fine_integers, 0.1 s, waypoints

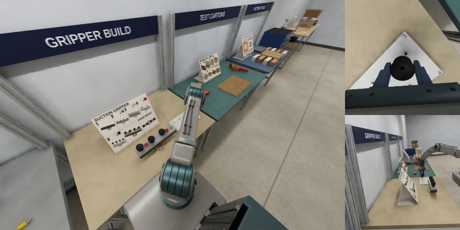R 460 -556 63, 0 0 -100, -64 -77 0, 46. Base. Camera -17 95 826, 50 -46 -73, -67 -74 0
46036,-55578,6275,29509,-10703,75,4642,0,0,0

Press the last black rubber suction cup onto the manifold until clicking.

43679,-46703,10046,29544,-10642,52,3643,0,-3,1
